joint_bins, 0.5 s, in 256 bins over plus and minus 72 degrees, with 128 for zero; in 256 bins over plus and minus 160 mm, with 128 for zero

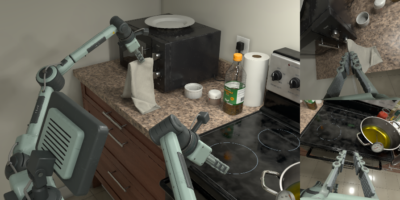R joints 150 58 -103 122 -84 86 63, 495 -209 196, 71 0 -70, 0 -100 0, 26. L joints 134 45 -115 49 -89 81 -11, 711 529 224, 55 27 -79, -6 -93 -37, 3. Torso joints 252. Camera -81 -768 804, 48 74 -46, 84 -55 -2

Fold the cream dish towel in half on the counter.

128 128 128 128 128 128 128 57 135 123 120 138 120 128 135 12 128
